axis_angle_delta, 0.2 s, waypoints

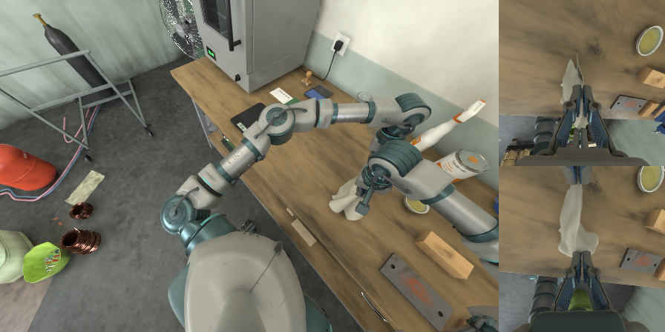R 450 -119 1073, 18 -21 -96, 14 -96 23, 2. L 565 -103 1073, -4 -25 -97, 13 -96 24, 3. Base. Camera 83 35 1589, 34 31 -89, 66 -75 -1

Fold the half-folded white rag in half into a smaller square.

right position: -0.3 2.6 -1.5; rotation: -0.98 -0.17 0.07 7.6; gripper: 0.0
left position: -0.5 2.6 -1.5; rotation: -0.99 -0.11 0.06 7.8; gripper: 0.5
base: 0.0 0.0 0.0
